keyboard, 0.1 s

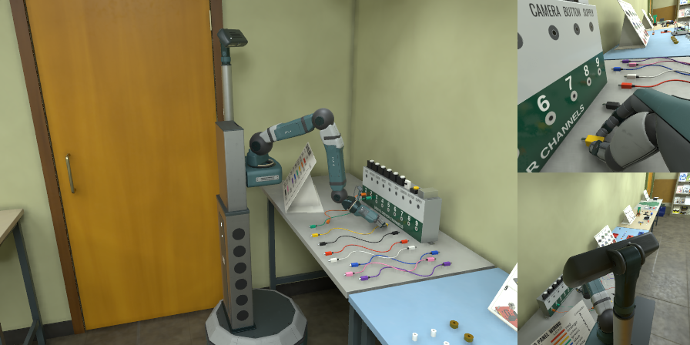R 540 801 1725, 72 65 23, 29 2 -96, 0, tips 16 39 122, 16 59 124, 7 44 66. Base. Camera 812, -1 30 95, 100 3 0

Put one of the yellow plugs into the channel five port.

> r4 middle 0 1 -1
